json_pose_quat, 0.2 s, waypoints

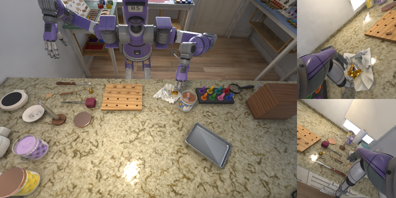R 297 -437 207, 0 0 -100, 99 -12 0, 96, tips 15 -12 123, 21 106 124, 4 106 125, -13 107 122. L 456 247 64, 0 0 -100, -97 24 0, 50, tips 15 -10 126, 22 -86 127, 5 -65 119, -10 -40 66. Base. Camera 1003 16 694, -57 6 -82, 5 100 4
{"right": {"position": [0.297, -0.437, 0.207], "rotation": [0.000, 0.749, 0.663, 0.003], "gripper": 0.096, "thumb": [0.015, -0.012, 0.123], "index": [0.021, 0.106, 0.124], "middle": [0.004, 0.106, 0.125], "ring": [-0.013, 0.107, 0.122]}, "left": {"position": [0.456, 0.247, 0.064], "rotation": [0.001, 0.616, -0.788, 0.000], "gripper": 0.050, "thumb": [0.015, -0.010, 0.126], "index": [0.022, -0.086, 0.127], "middle": [0.005, -0.065, 0.119], "ring": [-0.010, -0.040, 0.066]}, "base": [0.000, 0.000, 0.000]}

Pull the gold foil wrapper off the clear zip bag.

{"left": {"gripper": 0.068, "thumb": [0.015, 0.012, 0.123], "index": [0.016, -0.104, 0.124], "middle": [0.006, -0.044, 0.080]}}
